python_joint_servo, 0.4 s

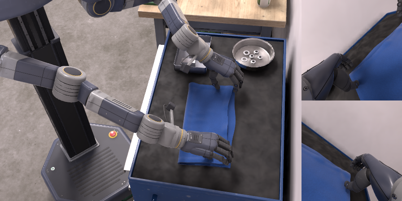R joints -40 74 58 15 -9 -25 -52, 688 267 998, 33 35 -88, 60 64 48, 49, tips 15 15 125, 21 78 125, 4 79 125, -13 79 121, -28 81 109. L joints 87 68 -91 105 28 -66 59, 489 460 990, 16 12 -98, -80 -56 -20, 49, tips 15 -15 124, 21 -79 125, 4 -79 125, -12 -79 122, -28 -81 109. Torso joints 630. Camera 1173 -175 2099, -56 28 -78, 54 84 -9
right.servo_j([-0.699, 1.291, 1.015, 0.258, -0.150, -0.431, -0.914])
right.gripper.move(0.049)
right.move_thumb(0.015, 0.015, 0.125)
right.move_index(0.021, 0.078, 0.125)
right.move_middle(0.004, 0.079, 0.125)
right.move_ring(-0.013, 0.079, 0.121)
right.move_little(-0.028, 0.081, 0.109)
left.servo_j([1.522, 1.188, -1.584, 1.839, 0.490, -1.160, 1.032])
left.gripper.move(0.049)
left.move_thumb(0.015, -0.015, 0.124)
left.move_index(0.021, -0.079, 0.125)
left.move_middle(0.004, -0.079, 0.125)
left.move_ring(-0.012, -0.079, 0.122)
left.move_little(-0.028, -0.081, 0.109)
torso.move(0.630)

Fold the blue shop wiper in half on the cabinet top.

right.servo_j([-0.701, 1.296, 1.078, 0.257, 0.064, -0.372, -1.171])
right.gripper.move(0.080)
right.move_thumb(0.015, -0.004, 0.125)
right.move_index(0.021, 0.097, 0.125)
right.move_middle(0.004, 0.098, 0.125)
right.move_ring(-0.013, 0.098, 0.122)
right.move_little(-0.028, 0.098, 0.105)
left.servo_j([1.486, 1.249, -1.532, 1.778, 0.572, -1.148, 0.996])
left.gripper.move(0.080)
left.move_thumb(0.015, 0.004, 0.124)
left.move_index(0.021, -0.098, 0.125)
left.move_middle(0.004, -0.098, 0.125)
left.move_ring(-0.012, -0.098, 0.122)
left.move_little(-0.028, -0.098, 0.106)
